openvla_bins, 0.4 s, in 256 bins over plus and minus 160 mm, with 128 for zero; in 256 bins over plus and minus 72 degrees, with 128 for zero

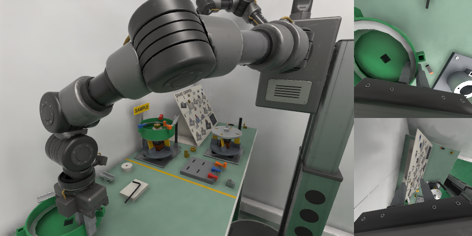R 111 -358 1061, -1 95 32, 100 1 0, 36. L -213 260 427, -1 95 31, 91 14 -39, 15. Base. Camera 442, 1 -95 -32

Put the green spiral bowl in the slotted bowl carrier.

128 128 128 128 128 128 83 182 109 150 127 185 147 0 128 128 128
